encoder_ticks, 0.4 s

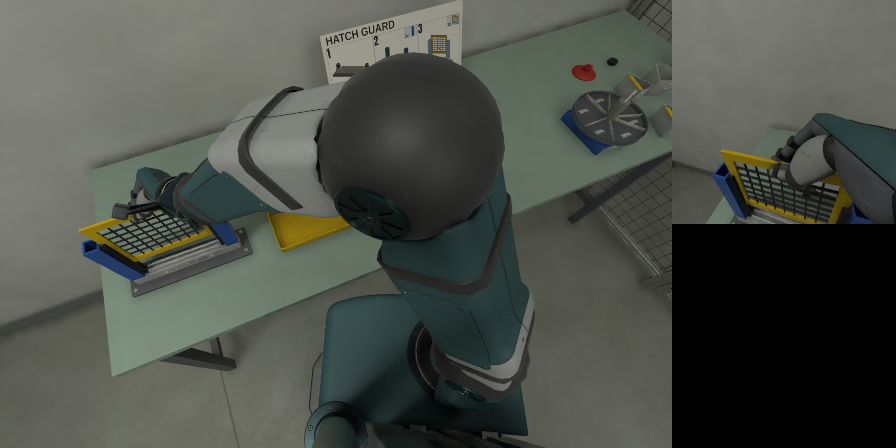R joints -67 22 119 -15 58, 265 569 263, -28 63 -72, 91 41 0, 0, tips 16 37 124, 22 51 126, 5 53 125. Torso joints 719. Base. Camera 2 178 800, 44 3 -90, 8 -100 0
1289,2296,3398,1875,2705,0,16,37,124,22,51,126,5,53,125,719,0,0,2048

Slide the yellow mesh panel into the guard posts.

1289,2374,3408,1788,2705,0,20,56,117,21,44,122,5,48,122,719,0,0,2048
